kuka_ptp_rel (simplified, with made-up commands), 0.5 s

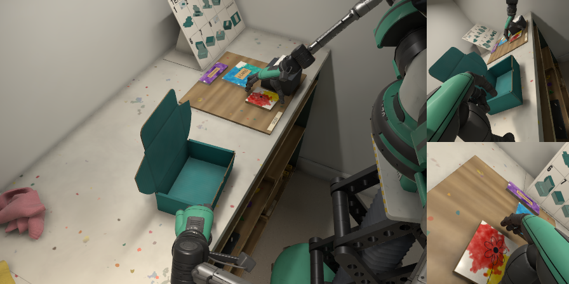R joints 51 96 -93 113 17 -31 90, 354 -473 34, 1 0 -100, 93 -37 1, 96, tips 15 -24 116, 21 114 119, 4 114 121, -12 115 117, -28 112 97. L joints 69 66 -85 90 140 -57 -88, 455 212 151, 4 -32 -95, -7 95 -32, 45, tips 15 -6 122, 15 -88 122, 6 -44 74, -10 -40 66, -22 -39 60. Torso joints 332. Base. Camera 373 690 906, 10 -71 -70, -99 -16 2

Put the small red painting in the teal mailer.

R: PTP_REL {A1 -0.47, A2 -1.26, A3 -0.73, A4 -1.37, A5 -2.15, A6 0.42, A7 2.11}
R: SET_thumb({thumb_x 0.0, thumb_y 3.3, thumb_z 1.4})
R: SET_index({index_x -0.1, index_y -1.9, index_z 0.8})
R: SET_middle({middle_x 0.0, middle_y -1.0, middle_z 0.2})
L: GRIP(45.1)
